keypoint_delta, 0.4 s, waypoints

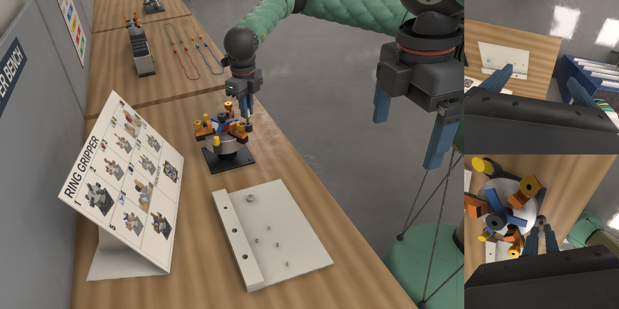R -11 545 914, 0 100 0, 65 0 76, 14. L 215 311 419, 0 100 0, 24 0 -97, 110. Camera 686, -6 61 79, 99 10 0

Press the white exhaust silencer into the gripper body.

R500504500509500510491500489 L501500500500499500500499500
